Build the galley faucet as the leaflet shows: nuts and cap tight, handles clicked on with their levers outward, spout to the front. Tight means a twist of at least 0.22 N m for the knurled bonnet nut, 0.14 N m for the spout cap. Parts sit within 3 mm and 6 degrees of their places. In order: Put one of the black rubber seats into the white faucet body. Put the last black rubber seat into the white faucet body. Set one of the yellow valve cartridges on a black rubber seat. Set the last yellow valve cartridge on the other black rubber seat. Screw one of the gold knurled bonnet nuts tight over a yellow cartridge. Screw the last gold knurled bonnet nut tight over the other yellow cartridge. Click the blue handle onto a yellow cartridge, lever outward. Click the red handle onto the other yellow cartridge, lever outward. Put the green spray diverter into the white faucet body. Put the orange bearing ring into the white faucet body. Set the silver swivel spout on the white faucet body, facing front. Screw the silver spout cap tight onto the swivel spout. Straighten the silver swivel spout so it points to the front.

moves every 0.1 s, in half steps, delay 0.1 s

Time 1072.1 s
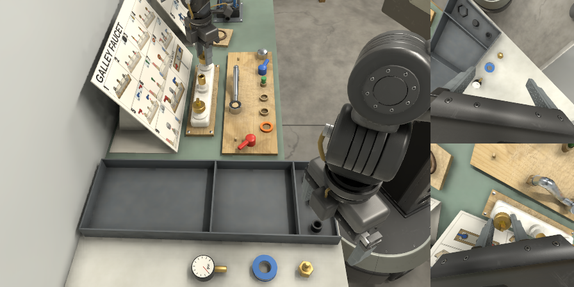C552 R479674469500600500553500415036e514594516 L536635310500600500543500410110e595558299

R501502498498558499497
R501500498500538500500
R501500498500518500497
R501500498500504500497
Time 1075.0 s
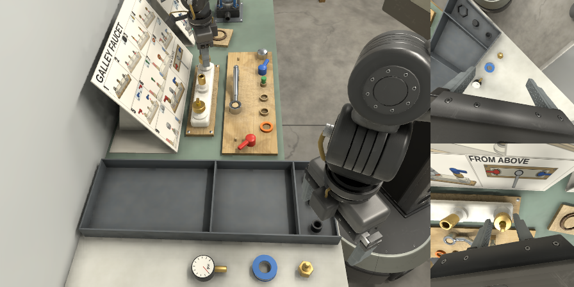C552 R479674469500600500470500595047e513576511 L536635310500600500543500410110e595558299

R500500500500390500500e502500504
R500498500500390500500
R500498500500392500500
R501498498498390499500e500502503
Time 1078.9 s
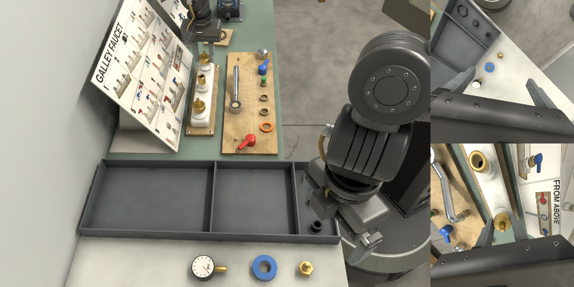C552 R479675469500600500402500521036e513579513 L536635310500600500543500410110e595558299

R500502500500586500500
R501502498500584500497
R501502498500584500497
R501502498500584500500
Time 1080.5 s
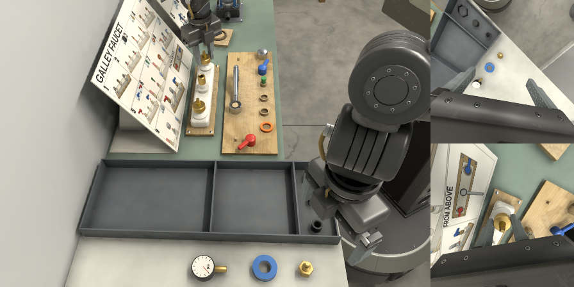C552 R479675469500600500588500547036e514590516 L536635310500600500543500410110e595558299

R500502497500584500500
R500500497500582500500
R500500497500584500500
R500502497500584500500
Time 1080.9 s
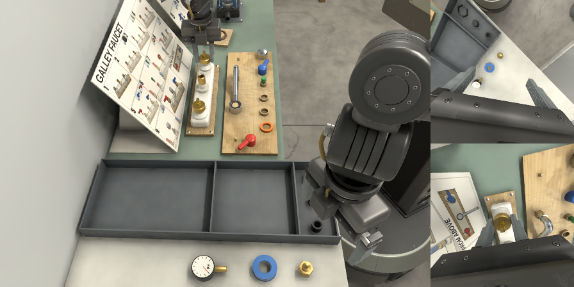C552 R479675469500600500599500490036e514592516 L536635310500600500543500410110e595558299

R500502497500584500500
R500502497499584502500
R500500497499586502500
R500502497498584499500
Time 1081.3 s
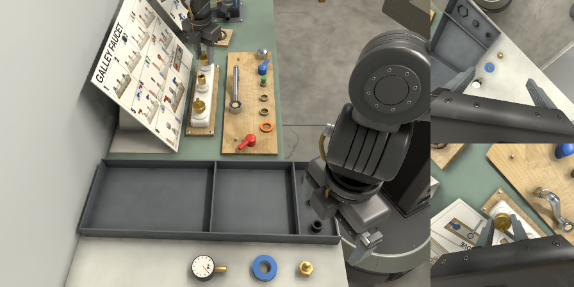C552 R480675469500600501576500435036e514595516 L536635310500600500543500410110e595558299

R500502497498580499500
R500502497500566500500
R500500497500548500500
R500500497500528500500
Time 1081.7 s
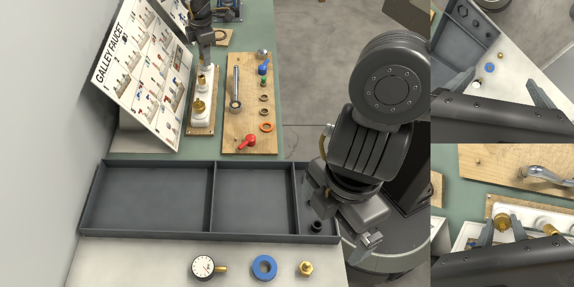C552 R480675469500600500530500404036e514595516 L536635310500600500543500410110e595558299

hold
hold
hold
R500500497499476502514e499478502
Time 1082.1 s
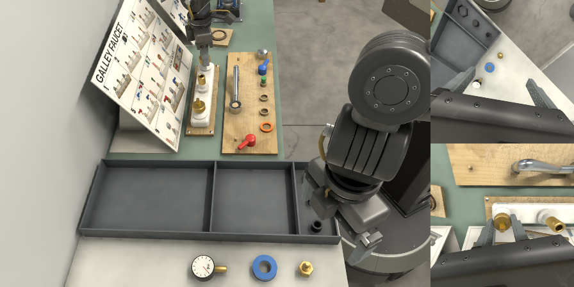C552 R480675469500600500517500401036e514595516 L536635310500600500543500410110e595558299

R500500497499450502511e498462499
R500500497500422500500e496446492
R500502500500404500500e497442490
R500502503500394500500
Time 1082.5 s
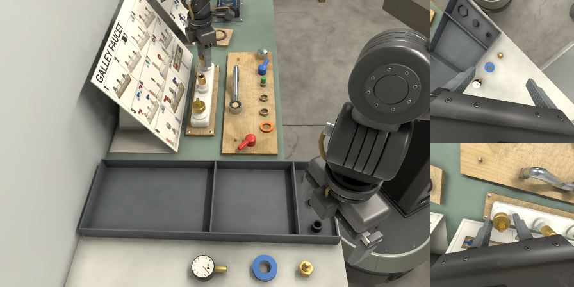C552 R479675469500600500547500412047e513588515 L536634310500600500543500410110e595557299

R499496502500392500500
R500496500500388500500e498480493
R502500501500390500500
R500500500500390500500
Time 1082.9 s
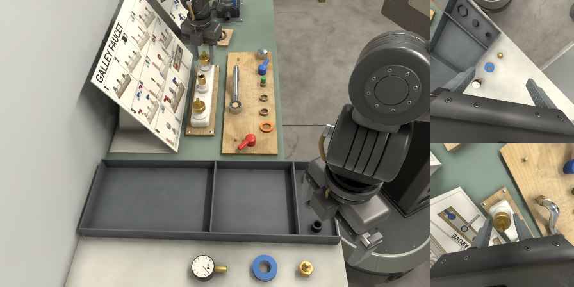C552 R479675469500600500596500471047e513582514 L536635310500600500543500410110e595558299

R502502501500390500500
R498498499500390500500
R500500500500390500500
R500500500500390500500
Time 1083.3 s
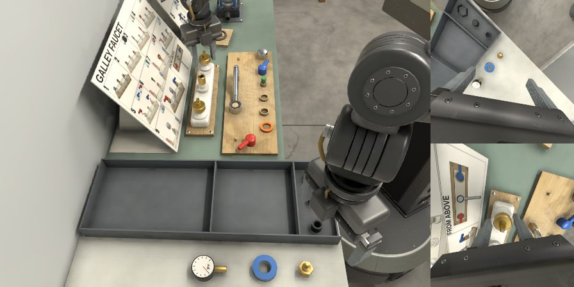C552 R479675469500600500588500547047e513579513 L536635310500600500543500410110e595558299

R502498501499390502500
R500498500499392502500
R500500500500392500500
R500500500500392500500e500498497
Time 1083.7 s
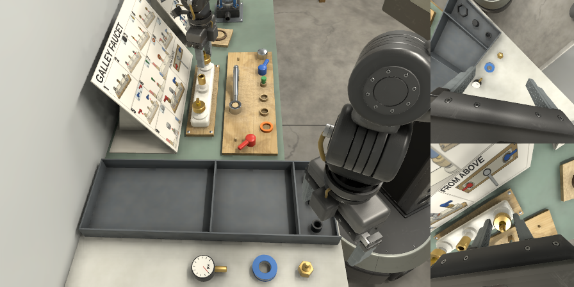C552 R479675469500600500528500596047e513577512 L536635310500600500543500410110e595558299

R500500500500390500500e500506503
R502500501500390500500
R500498500500390500500e500500500
R501498498499390502500
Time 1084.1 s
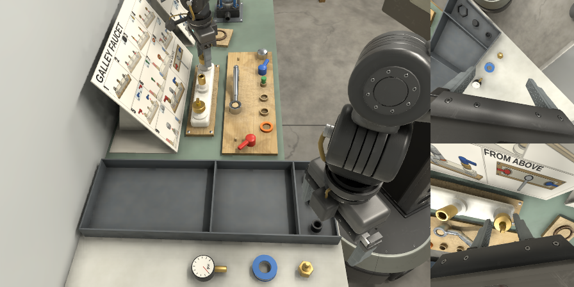C552 R479675469500600500451500587047e513577512 L536635310500600500543500410110e595558299

R500500500499392502500
R500500500500390500500e500496500
R500500500500390500500e500506500
R500500500500390500500
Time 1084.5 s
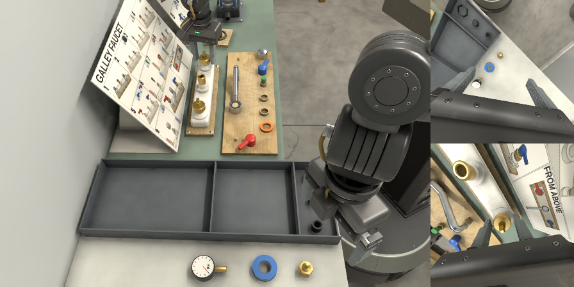C552 R479675469500600500404500527047e513576511 L536635310500600500543500410110e595558299

R502500501500394500500
R501498498500412500500
R501500498500436500500
R500500500500464500500
